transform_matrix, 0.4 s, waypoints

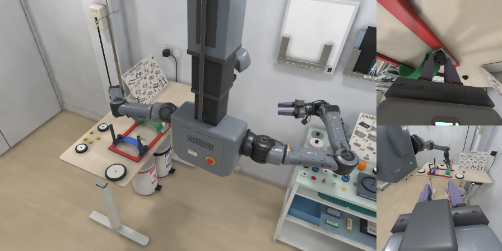R 396 -222 1304, -31 94 -14, 93 33 17, 44. L 267 712 935, 36 -36 -86, 70 71 -1, 28. Base. Camera -876 -413 2228, 64 39 -66, 51 -86 -1
right matrix: -0.205 0.929 -0.308 0.396 0.082 0.330 0.940 -0.222 0.975 0.167 -0.144 1.304; gripper: 0.044
left matrix: -0.615 0.701 0.360 0.267 0.601 0.713 -0.361 0.712 -0.510 -0.006 -0.860 0.935; gripper: 0.028
base: 0.000 0.000 0.000

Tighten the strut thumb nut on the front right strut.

right matrix: -0.204 0.929 -0.308 0.396 0.082 0.330 0.941 -0.224 0.975 0.167 -0.144 1.304
left matrix: -0.359 0.909 0.211 0.266 0.787 0.416 -0.455 0.712 -0.501 0.003 -0.865 0.936; gripper: 0.043
